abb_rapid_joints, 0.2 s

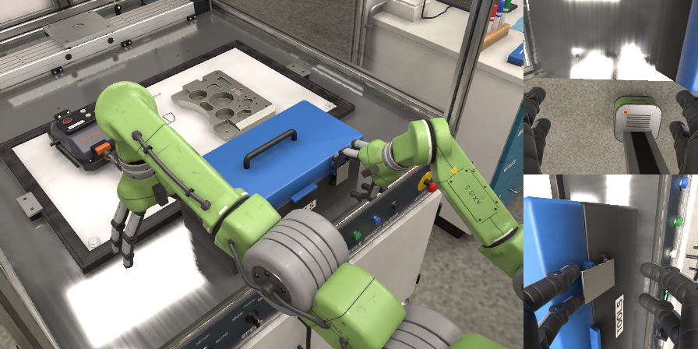R joints -5 1 28 97 144 105 -29, 628 -164 1032, 64 0 -77, -77 0 -64, 60, tips 18 -38 147, 18 38 147, -18 38 147, -18 -38 147. L joints 8 55 41 17 120 148 -158, 675 281 1155, 0 0 -100, 0 -100 0, 126, tips 18 74 147, 18 -74 147, -18 -74 147, -18 74 147. Torso joints 784. Camera 127 485 1798, 57 -45 -69, -65 -76 -4
T_ROB_R: MoveAbsJ [-4.9,1.2,28.5,97.1,143.9,105.0,-29.3], vmax, fine, tool0;
T_ROB_R: g_MoveTo 60.3;
T_ROB_R: Set_thumb [18.4,-38.2,146.8];
T_ROB_R: Set_index [18.4,38.1,146.8];
T_ROB_R: Set_middle [-18.4,38.1,146.8];
T_ROB_R: Set_ring [-18.4,-38.2,146.8];
T_ROB_L: MoveAbsJ [8.0,54.6,41.0,17.2,119.9,147.9,-158.1], vmax, fine, tool0;
T_ROB_L: g_MoveTo 126.1;
T_ROB_L: Set_thumb [18.4,74.0,146.6];
T_ROB_L: Set_index [18.4,-74.1,146.5];
T_ROB_L: Set_middle [-18.4,-74.1,146.5];
T_ROB_L: Set_ring [-18.4,74.1,146.5];
Set_torso [784.0];

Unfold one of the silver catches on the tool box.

T_ROB_R: MoveAbsJ [-5.1,-0.3,27.8,98.2,144.6,103.4,-28.3], vmax, fine, tool0;
T_ROB_R: Set_thumb [18.4,-38.4,147.3];
T_ROB_R: Set_index [18.4,38.4,146.8];
T_ROB_R: Set_middle [-18.4,38.4,146.8];
T_ROB_R: Set_ring [-18.4,-38.4,146.8];
T_ROB_L: MoveAbsJ [8.0,54.5,41.2,17.2,119.8,148.0,-158.2], vmax, fine, tool0;
